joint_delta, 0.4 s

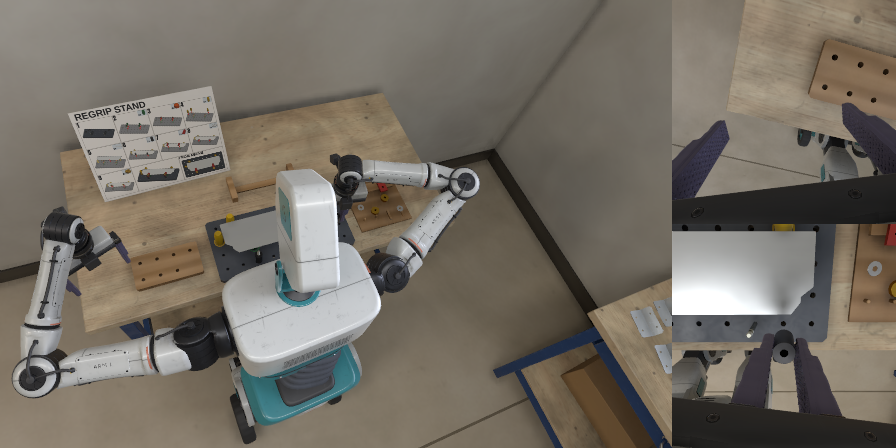R joints 123 64 -107 132 -71 91 -103, 319 -245 140, 0 -1 -100, -19 -98 1, 23. L joints 59 80 -33 113 96 -116 52, 354 422 169, 1 0 -100, 35 -94 0, 128. Torso joints 355. Base. Camera -234 197 1328, 39 -32 -87, -40 -90 15

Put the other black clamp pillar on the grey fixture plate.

R486408496515501436591477 L500500500500501500500500 B500500500
